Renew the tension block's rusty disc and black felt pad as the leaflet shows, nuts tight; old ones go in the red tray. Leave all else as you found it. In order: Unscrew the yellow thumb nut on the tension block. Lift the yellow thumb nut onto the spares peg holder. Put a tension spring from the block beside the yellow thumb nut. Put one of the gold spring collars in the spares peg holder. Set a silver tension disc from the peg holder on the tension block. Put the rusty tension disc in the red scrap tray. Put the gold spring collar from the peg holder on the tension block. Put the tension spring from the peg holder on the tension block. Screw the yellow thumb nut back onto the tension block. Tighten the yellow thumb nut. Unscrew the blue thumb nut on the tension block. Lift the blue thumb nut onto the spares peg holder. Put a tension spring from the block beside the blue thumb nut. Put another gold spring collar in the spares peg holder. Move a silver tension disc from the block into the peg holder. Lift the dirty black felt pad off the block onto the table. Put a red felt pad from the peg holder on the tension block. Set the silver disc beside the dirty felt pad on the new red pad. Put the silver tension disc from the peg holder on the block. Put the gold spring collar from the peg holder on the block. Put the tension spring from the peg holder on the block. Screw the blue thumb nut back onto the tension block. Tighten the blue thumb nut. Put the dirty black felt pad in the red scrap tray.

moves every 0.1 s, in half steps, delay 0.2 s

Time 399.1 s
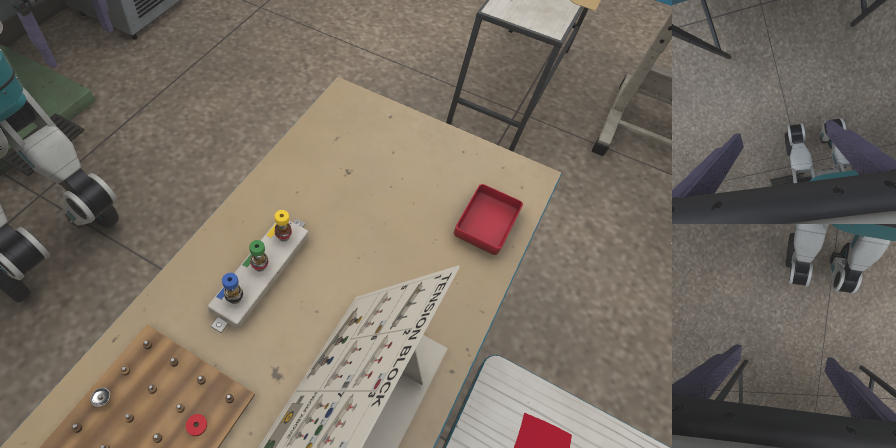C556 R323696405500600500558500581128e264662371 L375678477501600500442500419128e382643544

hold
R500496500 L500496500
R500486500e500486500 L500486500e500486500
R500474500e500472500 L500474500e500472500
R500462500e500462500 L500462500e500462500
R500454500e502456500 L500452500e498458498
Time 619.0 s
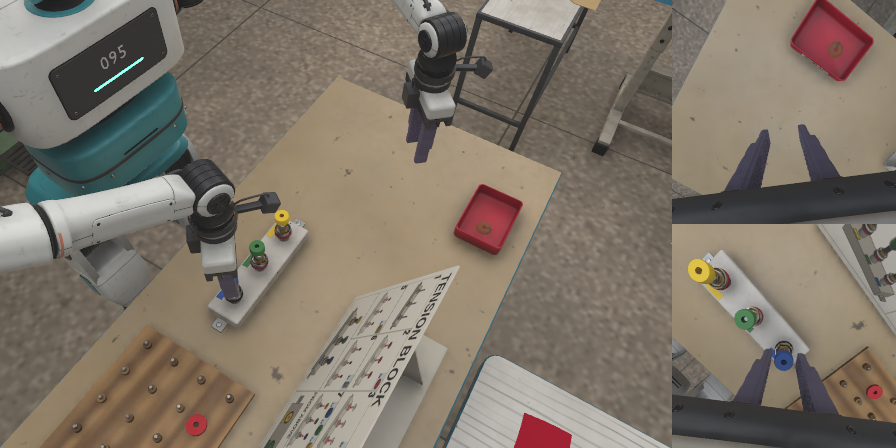C556 R461710361500600500508500400037e403618320 L545700432501600501521501402044e507626496

R500500500500600500500
R500498502500600500500
R500498500500602500500
R500500500500602500500
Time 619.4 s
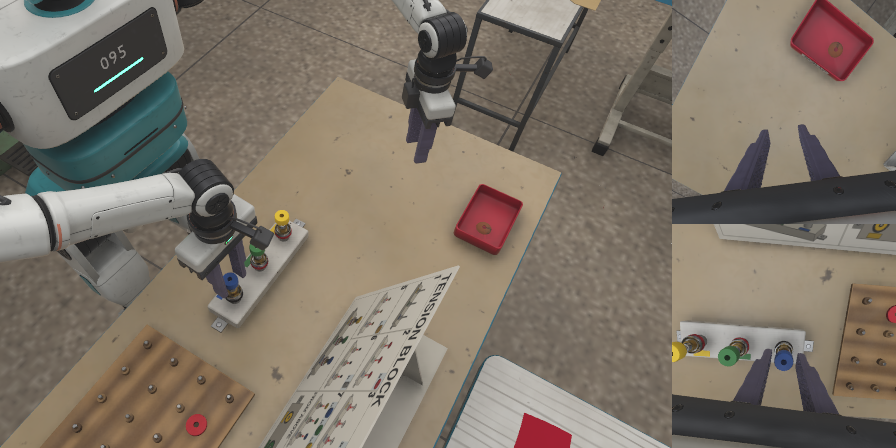C556 R460710361500600500436500423037e403614321 L545700432501600501521501402044e507626496

R500500500500600500500e505478515
R500500500500600500500
R500498500500600500500
R500498500500590500500
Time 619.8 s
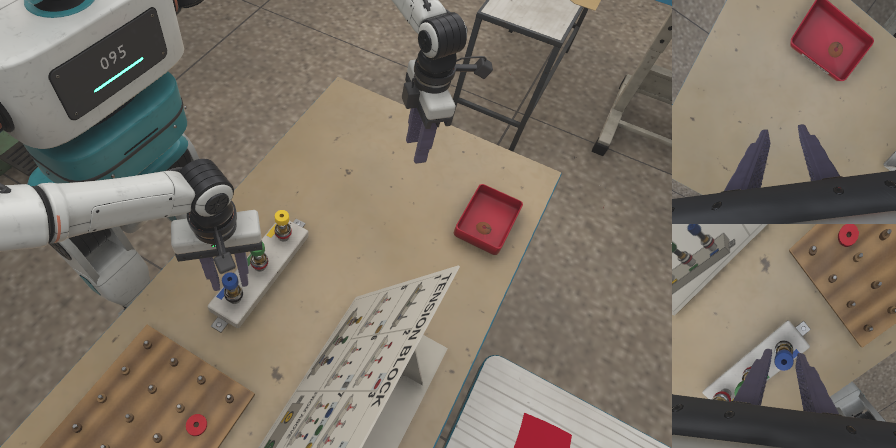C556 R460710361500600500401500490037e404610324 L545700432500600501521501402044e507626496

R500500500500578500500
R500500500500560500500
R500498500500540502500
R500500500500520502500
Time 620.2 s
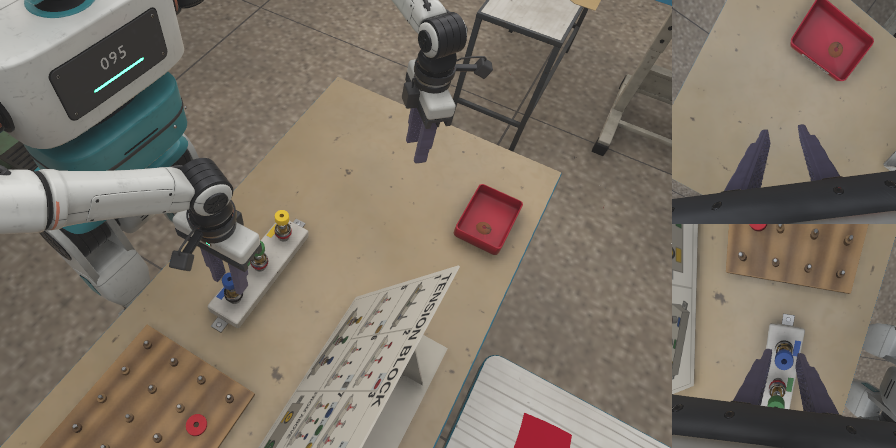C556 R460710361500600500417500555037e404606326 L545700432500600501521501402044e507626497

R500502500500506500500
hold
R500500500500500500478
hold
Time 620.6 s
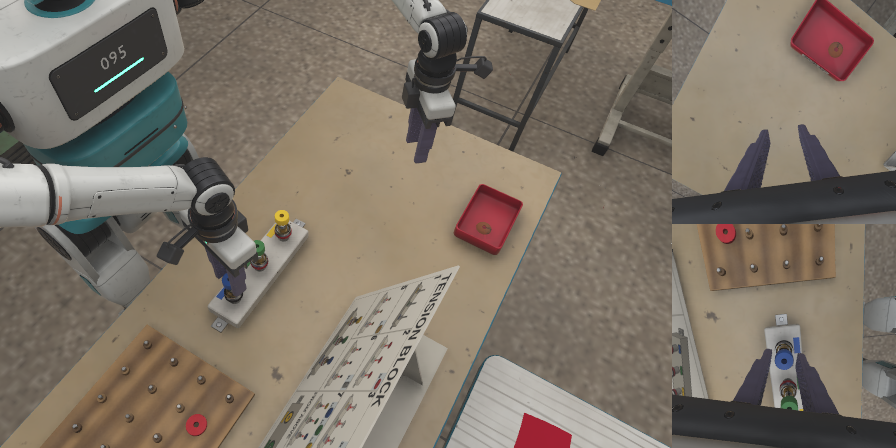C556 R460710362500600500429500570037e405605328 L545700432501600501521501402044e507626497

hold
hold
hold
hold
R500500500500496500500
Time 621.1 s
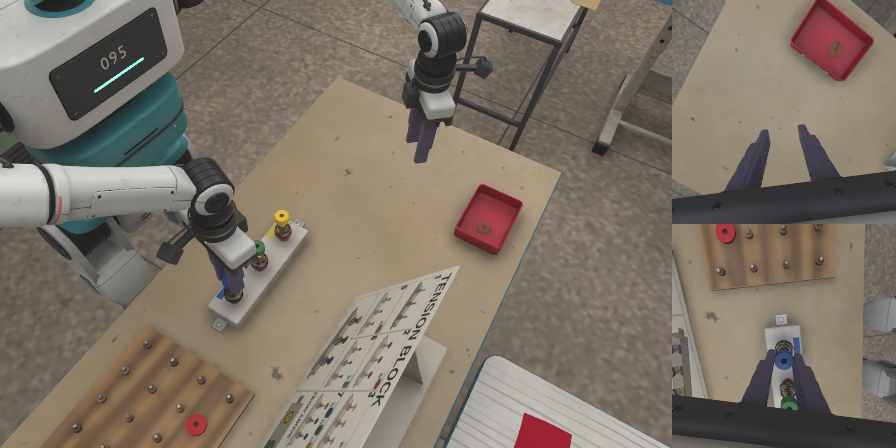C556 R460710362500600500429500570027e405605328 L545700432501600501521501402044e507626497

R500500500500484500500
R500500500500468500500
R498500498500448500500
R498500498500430500500
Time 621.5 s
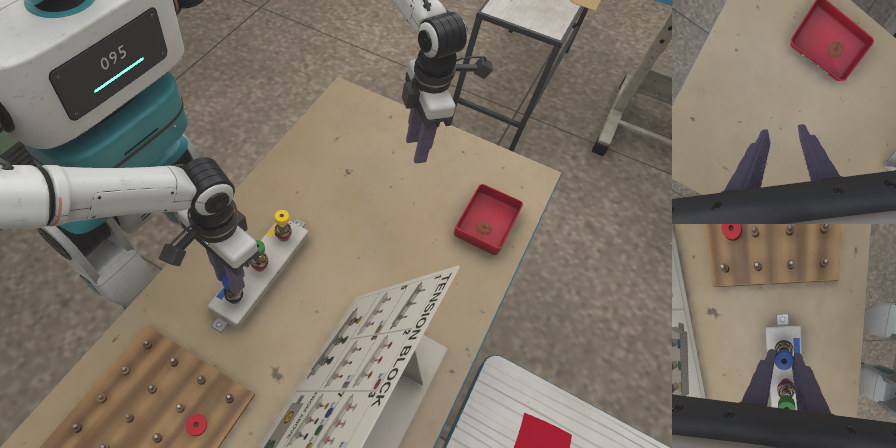C556 R460710362500600500423500564027e405605327 L545700432501600501521501402044e507626497

R498500498500416500500
R500500498500404500500e496516489
R500500498500400500500e498514489
R500500498500398500500e497518487
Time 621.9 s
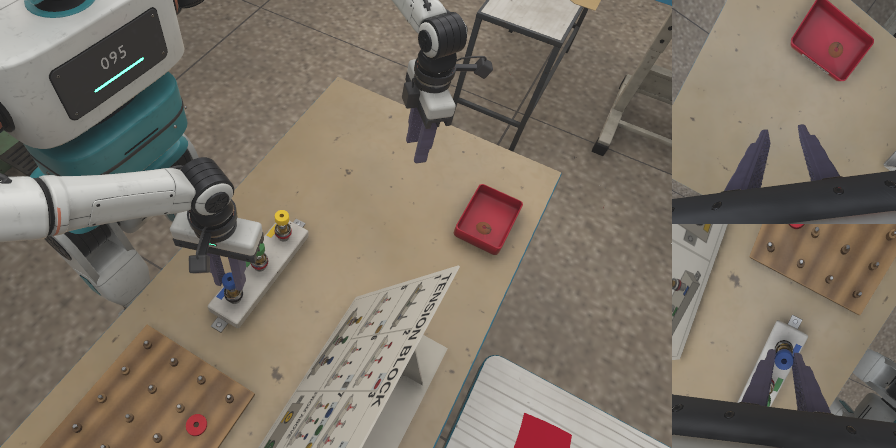C556 R460710361500600500401500513027e404609325 L545700432500600501521501402044e507626497

R500500498500398500500e496518489
R500500498500400500500e496518491
R500500498500400500500e498518491
R502500498500398500500e498518491
